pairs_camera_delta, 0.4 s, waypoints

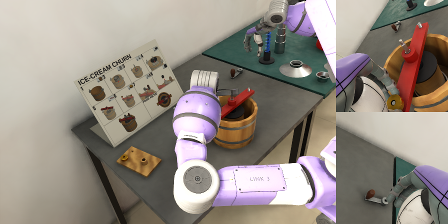R 371 -261 1228, 14 78 61, -42 -51 75, 47, tips 15 16 124, 24 77 125, 7 78 125, -10 40 66. L 152 9 965, 14 78 61, -12 62 -77, 20, tips 16 -29 124, 23 -65 125, 6 -63 125, -10 -43 56. Base. Camera 1557, -14 -78 -61

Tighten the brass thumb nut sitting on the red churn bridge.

R: position x=+0 y=+0 z=+0 grip=+1 thumb thumb_x=+0 thumb_y=+0 thumb_z=+0 index index_x=+0 index_y=+0 index_z=+0 middle middle_x=+0 middle_y=+0 middle_z=+0 ring ring_x=+0 ring_y=+0 ring_z=+0 | L: position x=+0 y=+0 z=+0 rotation rx=+3.0 ry=+17.4 rz=+13.2 grip=-15 thumb thumb_x=+1 thumb_y=-21 thumb_z=-7 index index_x=-1 index_y=+8 index_z=-2 middle middle_x=+0 middle_y=+6 middle_z=-2 ring ring_x=+0 ring_y=+0 ring_z=+0 | base forward=+0 left=+0 turn_left=+0.0
